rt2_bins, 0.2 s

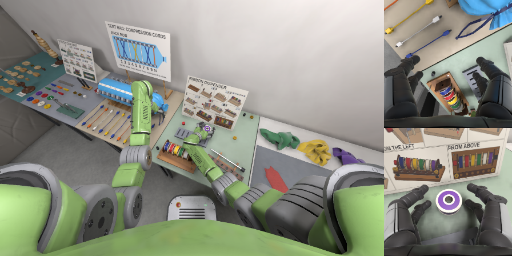R 609 -110 36, 74 -49 -47, -55 -83 0, 74, tips 18 -45 147, 18 45 147, -18 45 147, -18 -45 146. L 585 245 169, 7 5 -100, 60 -80 0, 110, tips 18 63 147, 18 -63 147, -18 -62 147, -18 63 147. Base. Head 0 57. Camera 104 1 821, 54 0 -84, 0 -100 0

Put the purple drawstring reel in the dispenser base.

0 128 127 126 128 128 128 122 128 130 128 128 125 128 128 124 128 128 132 128 128 128 128 128 128 128 32 128 128 128 128 128 128 128 128 128 128 128 128 128 128 128 128 128
